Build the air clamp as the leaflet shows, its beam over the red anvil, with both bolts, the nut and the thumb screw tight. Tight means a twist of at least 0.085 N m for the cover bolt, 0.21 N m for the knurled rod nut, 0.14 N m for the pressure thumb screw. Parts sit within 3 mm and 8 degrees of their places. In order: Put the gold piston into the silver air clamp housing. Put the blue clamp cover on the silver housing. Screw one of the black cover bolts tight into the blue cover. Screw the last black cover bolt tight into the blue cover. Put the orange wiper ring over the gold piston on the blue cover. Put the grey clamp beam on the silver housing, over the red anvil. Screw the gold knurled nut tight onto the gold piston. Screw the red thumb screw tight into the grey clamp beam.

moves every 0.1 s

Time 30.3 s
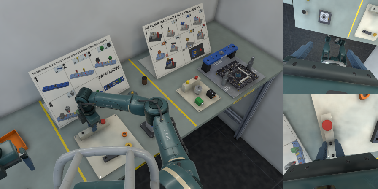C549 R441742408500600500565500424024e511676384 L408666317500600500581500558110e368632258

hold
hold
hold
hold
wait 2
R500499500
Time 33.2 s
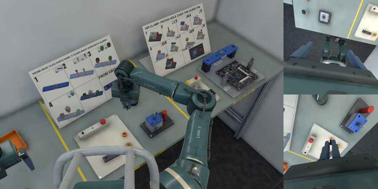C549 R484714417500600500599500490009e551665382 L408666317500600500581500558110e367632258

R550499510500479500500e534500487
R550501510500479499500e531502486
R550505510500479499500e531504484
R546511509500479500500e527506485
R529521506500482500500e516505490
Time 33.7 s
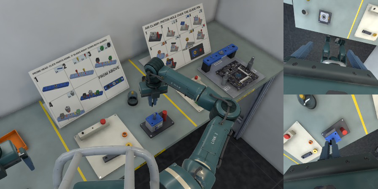C549 R512716423500600500596500529009e569666374 L408666317500600500581500558110e367632258

R510529503500485500500
R501526501500488499500
R500518500501493499500
R500509500501497500500
hold
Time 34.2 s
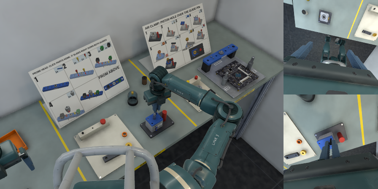C549 R514727424500600500589499547009e570668373 L408666317500600500581500558110e367632258

hold
R500502500
R501505500
R501508500
R501508500
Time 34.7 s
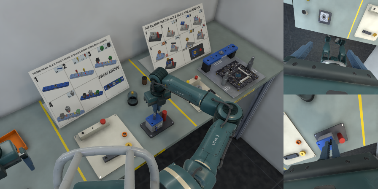C549 R515729424500600500589500546009e570669373 L408666317500600500581500558110e367632258

R500507500
R500506500
hold
R500501500
hold
hold
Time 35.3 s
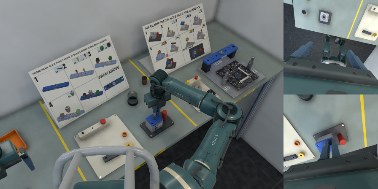C549 R515731424500600500589500546009e570670373 L408666317500600500581500558110e367632258

R500503500
R500505500
R500505500
R500505500
hold
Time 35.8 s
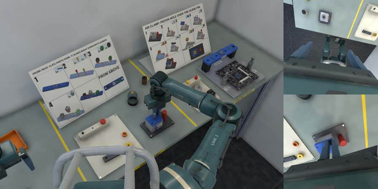C549 R515734423500600500589500546009e570670373 L408666317500600500581500558110e367632258

hold
R500501501500523500500
R500501501500546500500
R500501501500554500500
R500501500500555500500
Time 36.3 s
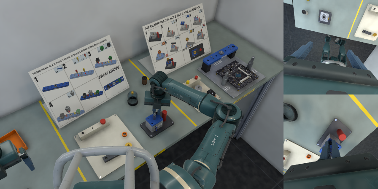C549 R515734423500600500599500483009e570670373 L408666317500600500581500558110e367632258

R500501500500555500500e501497500
R501501500500554500500
R501501500500555500500
R501501500500555500500
R501501500500555500500
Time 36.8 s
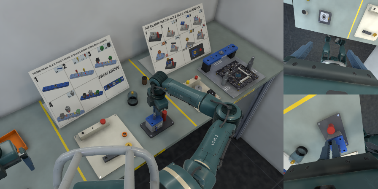C549 R515734424500600500536500407009e570670373 L408666317500600500581500558110e367632258

R501501499500555500500
R501501499500555500500
R501501499500555500500
R500501499500555500500e500497501
R500501499500555500500
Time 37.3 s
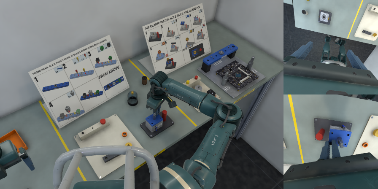C549 R515734424500600501437500422009e570670373 L408666317500600500581500558110e367632258

R500501499499555500500
R500501499499554500500
R500501499499554500500
R500501499500555500500
R499501499500555500500
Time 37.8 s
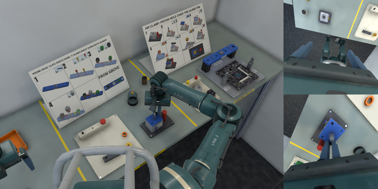C549 R515734424500600501401500515009e570671373 L408666317500600500581500558110e367632258

R499501499499554500500e499499501
R499501499499555500500
R499501499500555500500
R499501499500554500500
R499501499499554501500
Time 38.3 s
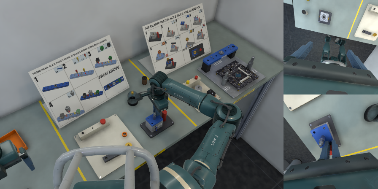C549 R515734424500600501462500593009e570671373 L408666317500600500581500558110e367632258

R499501500499555501500e500496501
R499501500500551500500
R499501500500531500500
R499501500500511500500
hold
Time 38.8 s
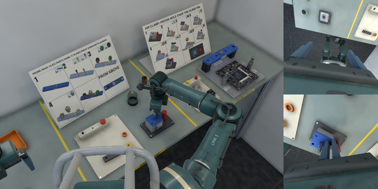C549 R515734424500600501521499598009e570670373 L408666317500600500581500558110e367632258

hold
R499501500499500501515
R499501500500500501504
R499501500500499500500
hold
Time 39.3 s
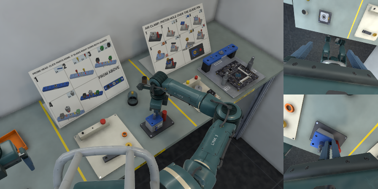C549 R515734424500600500522500598009e570670373 L408666317500600500581500558110e367632258

hold
hold
R499500500500496500500
R500497500500477500500
R500495500500456500500
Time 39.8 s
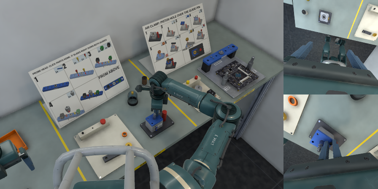C549 R514733423500600500498500600013e570670373 L408666317500600500581500558110e367632258

R500497500500446500500
R500499500500445500500
R501499500500446500500
R501500500500445500500
R500500500500445500500
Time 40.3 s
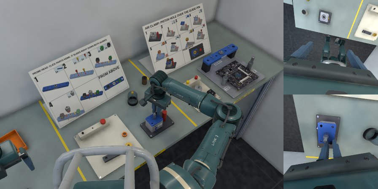C549 R515733423500600500413500549013e570670373 L408666317500600500581500558110e367632258

R500500500500445500500e500497501
R500500500500445501500
R500500500500445501500
R500501500500445500500
R500500500500445500500
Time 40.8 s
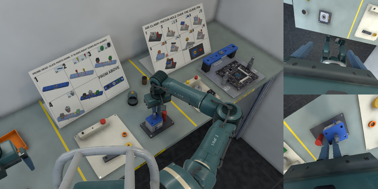C549 R515733423500600500414500449013e570670373 L408666317500600500581500558110e367632258

R500500500500446500500
R500500500500446500500
R500500500500445500500e501497500
R500500500500445500500
R500500500500445500500
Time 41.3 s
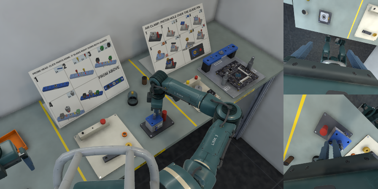C549 R515733423500600500501500400013e570670373 L408666317500600500581500558110e367632258

R500500500500445500500
R500500500500445501500
R500500500500445500500
R500500500500446500500
R500500500500446500500e501497500
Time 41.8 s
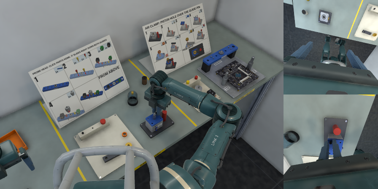C549 R515733423500600500586500450013e570670373 L408666317500600500581500558110e367632258

R500500500500445500500
R500500500500445500500
R500500500500445500500
R500500500500449500500
R500502500500468500500
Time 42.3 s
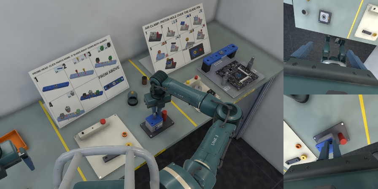C549 R515733423500600500590500543013e570670373 L408666317500600500581500558110e367632258

R500503500500489500500
R500502500
hold
hold
R500500500500500500487
hold
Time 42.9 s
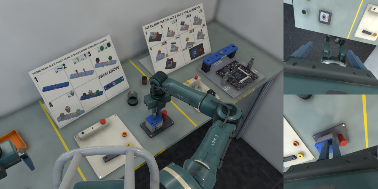C549 R515734423500600500588500547009e570670373 L408666317500600500581500558110e367632258

hold
hold
R500500500500504500500
R500500500500523500500
R500500500500544500500
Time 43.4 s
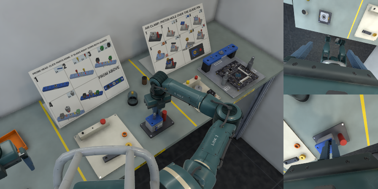C549 R515734423500600500594500533009e570671373 L408666317500600500581500558110e367632258

R500500500500553500500e500497501
R500500500500554500500
R500500500500554500500
R500500500500555500500
R500500500500555500500
